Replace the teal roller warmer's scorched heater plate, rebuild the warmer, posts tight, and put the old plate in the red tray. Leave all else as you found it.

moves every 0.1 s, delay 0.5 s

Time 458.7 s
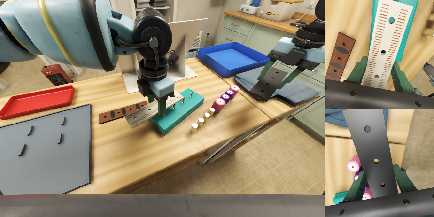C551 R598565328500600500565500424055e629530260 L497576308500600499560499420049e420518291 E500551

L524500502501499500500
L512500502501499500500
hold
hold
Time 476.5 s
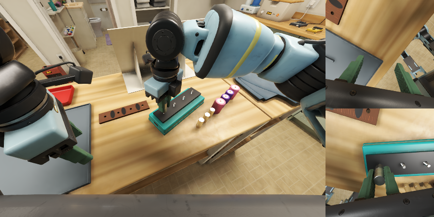C551 R501577309500600500564500577019e576533294 L453565270500600499566499424066e377515265 E500551

R499502500500522500500e502495499
R499502501500544500500
R499502501500553500500
R499502501500554500500e502495499
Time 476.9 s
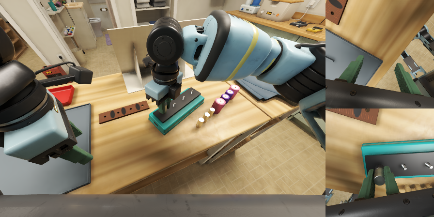C551 R501579309500600500564500577019e577535294 L453565270500600499566499424066e377515266 E500551

R499502500500554500500
R499502500500554500500
R499502500500554500500e501496500
R499502500500554500500
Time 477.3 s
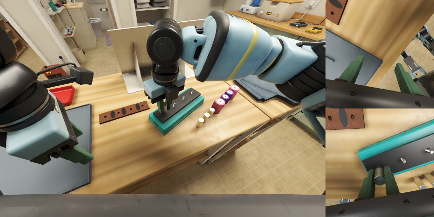C551 R501579309500600501589500545019e577534294 L453566271500600499566499424066e377516266 E500551

R499502500500554500500e499494499
R499502500500554500500
R499502500500554500500e499494499
R500503500500554500500
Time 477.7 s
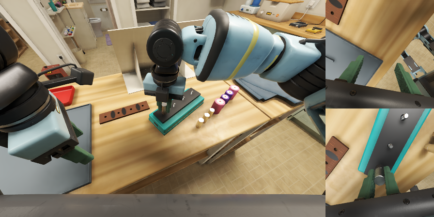C551 R502580309500600501595500468019e577532294 L453566271500600499566499424066e377516266 E500551

R500503500500554500500e499494499
R500503499500554500500
R500503499500554500500e501492498
R500503499500554500500
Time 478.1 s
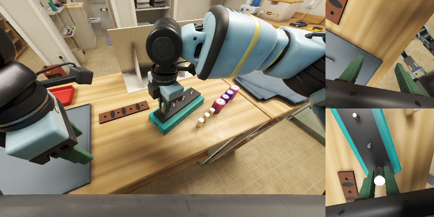C551 R502579309501600500544500410019e577529293 L453566270500600499566499424066e377516266 E500551

R500503499500555500500
R500503499500554500500e500492498
R499503499500554500500
R499503499500554500500
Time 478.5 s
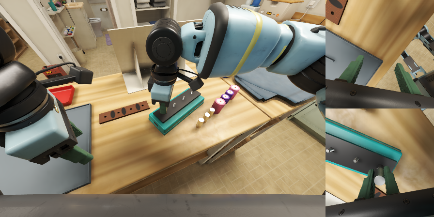C551 R502579308501600500467500406019e577526293 L453566271500600499566499424066e377516265 E500551

R499503499500554500500e498492498
R499503499500554500500
R500503499500554500500e499490497
R500503499500554500500
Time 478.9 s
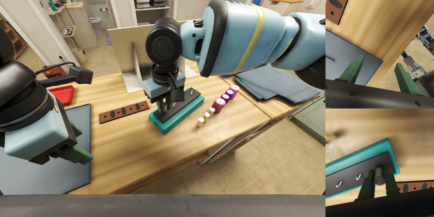C551 R501579308500600499410500457019e577523292 L453566271500600499566499424066e377516266 E500551

R499503500500554500500
R499503500500550500500e497491497
R499503500500532500500
hold
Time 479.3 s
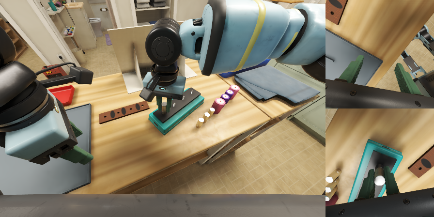C551 R501579308500600499406500535019e576519291 L453566270500600499566499424066e377516266 E500551

R499503500500503500500
hold
hold
R500500500
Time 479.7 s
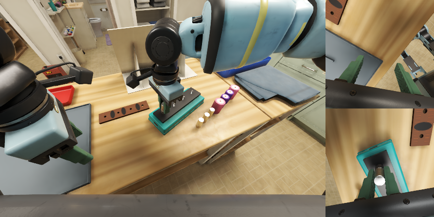C551 R501579309499600500456500590019e575514290 L453565270500600499566499424066e377515266 E500551

hold
hold
hold
R499500500500500500515
R499500500500500500510
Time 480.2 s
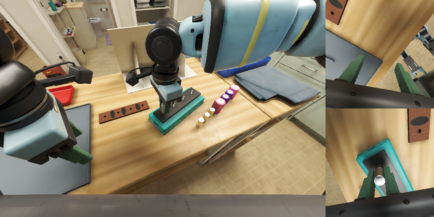C551 R501579309499600500458500591019e575514289 L453565270500600499566499424066e377515266 E500551

hold
hold
R501500500500499500500
R500501500500482500500
R499503500500461500500
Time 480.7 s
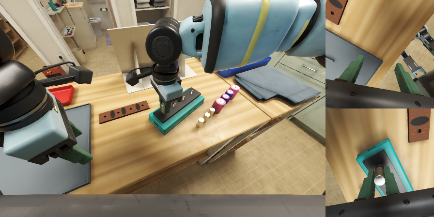C551 R501579309499600500458500591026e575514289 L453565270500600499566499424066e377515265 E500551

R499503500500449500500e500511504
R500501500500447500500
R500500499500447500500
R501500500500446500500e502508502
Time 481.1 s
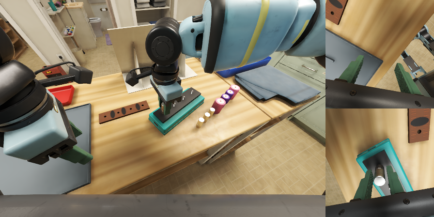C551 R501579309499600500449500586029e576515290 L453565270500600499566499424066e377515265 E500551

R501500500500446499500
R500500500500447500500
R499501500500447500500e501508502
R500500500500446500500
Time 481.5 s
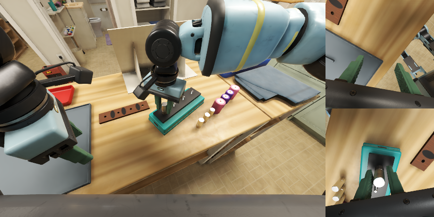C551 R501580308500600500404500527029e576520291 L453565270500600499566499424066e377515265 E500551

R500500500500446499500
R500501500500447500500e499508502
R500500500500447500500
R500500500500446500500e500505501
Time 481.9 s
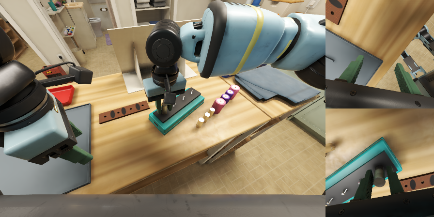C551 R502580308500600499409500459029e577523292 L453565270500600499566499424066e377515265 E500551

R500500500500446500500
R500500500500447500500
R500500500500447500500e500505501
R500500501500447500500
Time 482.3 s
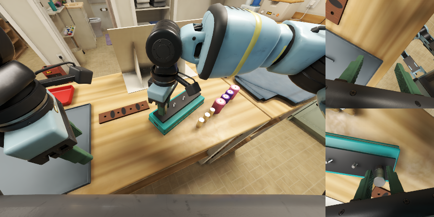C551 R502580308500600500465500406029e577526293 L453565270500600499566499424066e377515265 E500551

R500500501501446500500
R500501500500446500500e500505501
R500500499500447500500
R500500499500447500500
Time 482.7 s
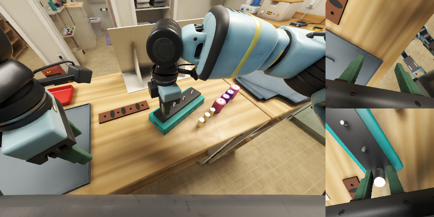C551 R502580309501600500551500414029e577529293 L453565270500600499566499424066e377515265 E500551

R500501499500446500500e499506501
R500500500500446500500
R500500500500447500500e498503501
R499500500500448500500
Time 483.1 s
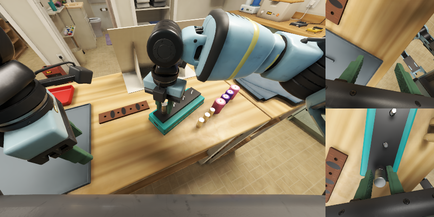C551 R502580309500600501597500476029e577532294 L453565270500600499566499424066e377515265 E500551

R499500500500464500500
R500499500
R500500500500497500500
R500500500500500500487
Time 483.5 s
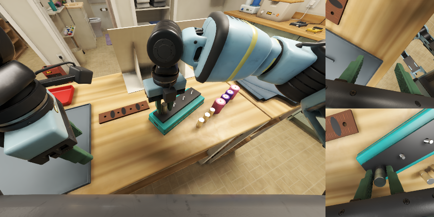C551 R501580309500600500590500544029e577534294 L453565270500600499566499424066e377515265 E500551

hold
hold
hold
R500500499500501500496
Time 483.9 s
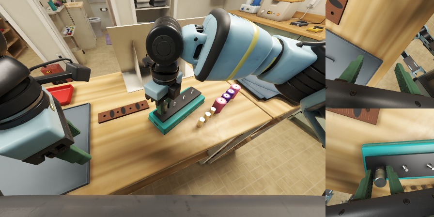C551 R501578309500600500564500577029e576534294 L453564270500600499566499424066e377515265 E500551

R500500499500518500500
R499500499500539500500e501495499
R499500499500551501500
R499500499500553501500e500492499
R499500499500554500500
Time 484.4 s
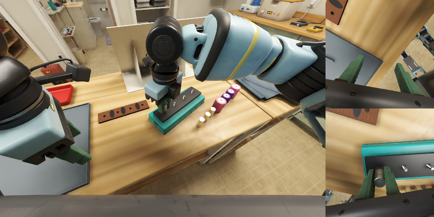C551 R501578309500600501564500577020e576534294 L453564270500600499566499424066e377515265 E500551

R499500499500554500500
R499500499500554500500
R499500499500554500500e501494500
R499500499500555500500
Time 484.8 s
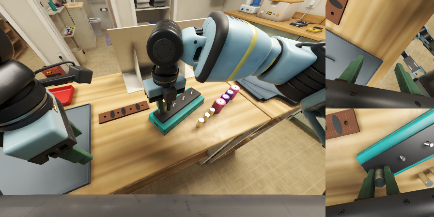C551 R501580309500600501595500530020e577534294 L453565270500600499566499424066e377515265 E500551

R499500499500555500500e499493499
R499500500500554500500
R499500500500554500500e501491498
R499500500500554500500
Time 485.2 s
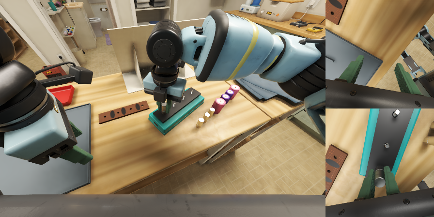C551 R502580309501600501589500454020e577532294 L453565270500600499566499424066e377515265 E500551

R499500500500554500500
R499500500500554500500e498493499
R499500500500555500500
R499500500500555500500e499491498
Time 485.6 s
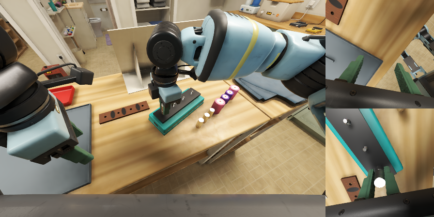C551 R502580309501600500529500404020e577530294 L453566271500600499566499424066e377516266 E500551

R499500500500554500500
R499500500500554500500
R499500500500554500500e498491498
R499500500500554500500
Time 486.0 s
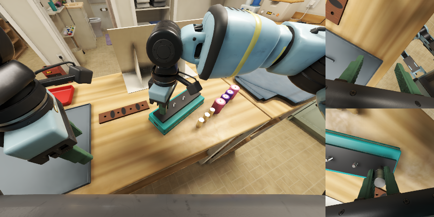C551 R502580308501600499453500412020e577527293 L453565271500600499566499424066e377516265 E500551

R499500500500553500500
R499500501500553500500e498489497
R499500501500554500500
R500500501500554500500
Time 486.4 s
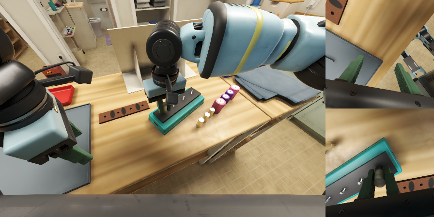C551 R501580308500600499404500473020e577523292 L453565270500600499566499424066e377515265 E500551

R500500501500552500500e497490497
R500500500500536500500
hold
hold
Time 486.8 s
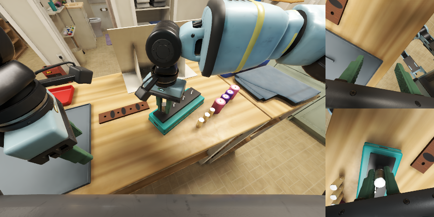C551 R501580308499600499413500549020e576519291 L453565270500600499566499424066e377515266 E500551

R500500500500500500500
R500500500500500500514
R500500500500500500510
hold
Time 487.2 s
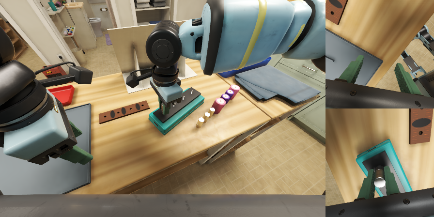C551 R501580308499600500457500590020e576515290 L453565270500600499565499424066e377515265 E500551

hold
R500500500500499500500
R500500500500482500500
R500500500500461500500
R500500501500450500500e499508503
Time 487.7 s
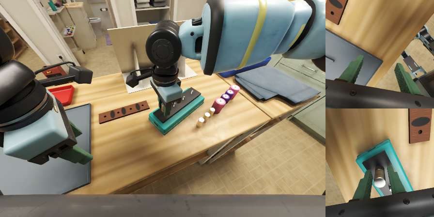C551 R501580308499600500458500591030e576515290 L453565270500600499566499424066e377515265 E500551

R500500500500447499500
R500500500500446500500
R500500500500446500500e500510503
R500500500500447500500
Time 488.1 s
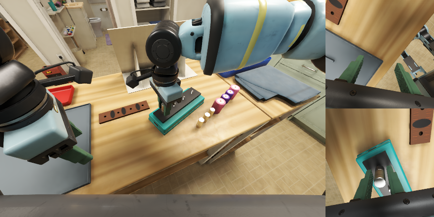C551 R501580308499600500449500586030e576516290 L453565270500600499566499424066e377515265 E500551

R500500500500447500500e500507502
R500501500500447500500
R500500500500446500500
R500501500500446500500e501505501
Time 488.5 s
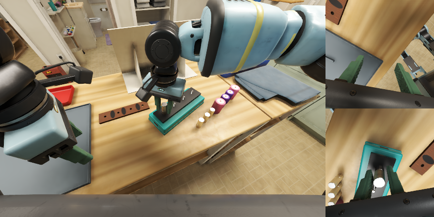C551 R501580308500600499401500516030e576521292 L453565270500600499566499424066e377515265 E500551

R500500500500447500500
R500500500500447500500
R500500500500447500500
R500500500501446500500e500505501
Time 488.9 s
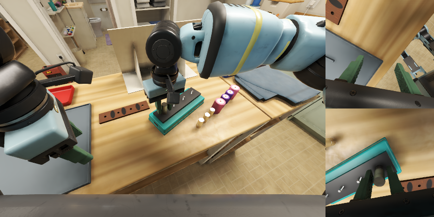C551 R501580308500600499419500442030e577525293 L453565270500600499566499424066e377516266 E500551

R500500499500446500500
R500499500500447500500
R500500501500447500500e499506501
R500501500500447500500
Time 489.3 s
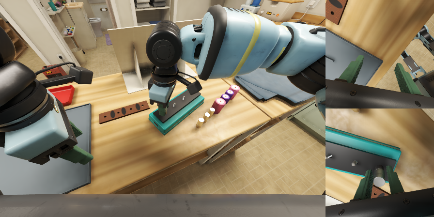C551 R502580308500600500485500401030e577528293 L453566270500600499566499424066e377516266 E500551

R500500500500446500500e499505501
R500500500501446500500
R500500500501447500500e501502500
R500500500500447500500
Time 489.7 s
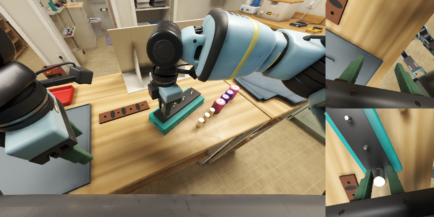C551 R502580309500600500559500420030e577531294 L453566270500600499566499424066e377516266 E500551

R500500500500447500500
R500500500500446500500
R500500500500448500500e498504501
R500500500500464500500
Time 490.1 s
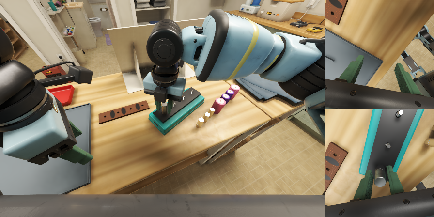C551 R502580309500600501599500486030e577532294 L453565270500600499566499424066e377515265 E500551

R500500500500485500500
hold
R500500500500500500487
hold
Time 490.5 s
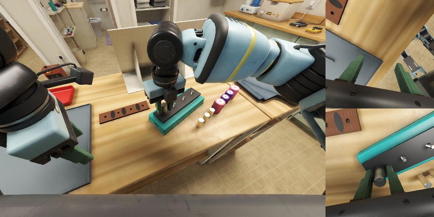C551 R501580309499600501580500561030e577535294 L453566270500600499566499424066e377516265 E500551

hold
hold
R500500500500502500500
R500500500500518500496
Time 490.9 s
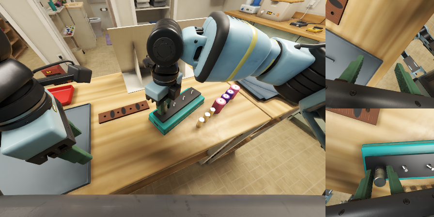C551 R501579309499600500564500577030e577535294 L453565270500600499566499424066e377515265 E500551

R500501500500539500500e502495499
R500501500500550500500
R500501500500553500500
R500501500500554500500e502494499
R500501500500554500500
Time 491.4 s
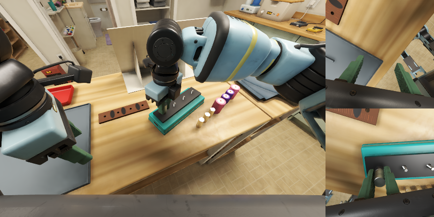C551 R501579309499600501565500576020e577535294 L453565270500600499566499424066e377515265 E500551

R500501499500553500500
R499501499500553500500
R499501499500553500500e499494499
R499501500500554500500
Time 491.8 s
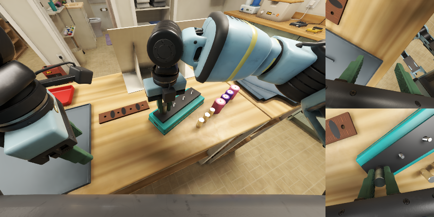C551 R501580309500600501598500520020e577534294 L453565270500600499565499424066e377515266 E500551

R499501500500554500500e499494499
R499501500500553500500
R499501500500553500500e499493499
R499501500500554500500
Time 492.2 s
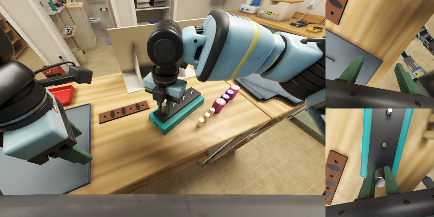C551 R502580309501600501577500437020e577531294 L453565270500600499566499424066e377515265 E500551

R499501500500554500500e500491498
R499501500500553500500
R499501500500553500500
R499501500500554500500
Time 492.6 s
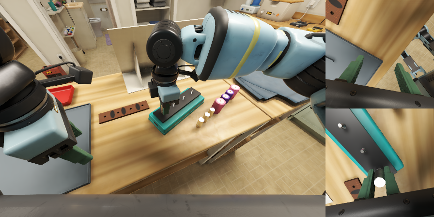C551 R502580309501600500519500402020e577529293 L453565270500600499566499424066e377515265 E500551

R499501500500554500500e498490498
R499501500500553500500
R499501500500553500500
R499501500500554500500e498492498
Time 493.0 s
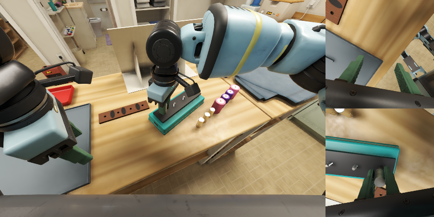C551 R502580308501600499444500417020e577525293 L453565270500600499566499424066e377515265 E500551

R500501500500554500500
R500501500500553500500
R500501500500553500500e498489497
R500500500500552500500
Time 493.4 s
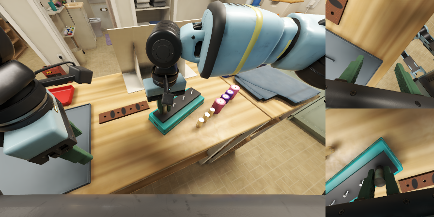C551 R501580308500600499402500482020e576522292 L453565270500600499566499424066e377515266 E500551

R500500500500536500500
R500500500500515500500
hold
hold
